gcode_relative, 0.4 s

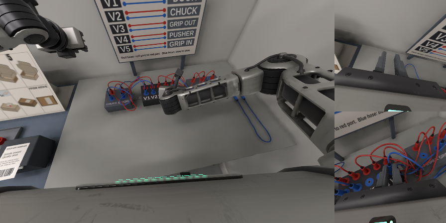R 500 -62 74, 85 -16 -50, -17 -99 4, 12. L 554 300 239, 75 13 -64, 17 -98 0, 23. Base. Head -3 57. Camera 109 -4 465, 54 -3 -84, -6 -100 0

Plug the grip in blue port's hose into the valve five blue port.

T1 G91 G1 X0.2 Y0.5 Z-10.1 A0.0 B0.0 C0.0 S0.4
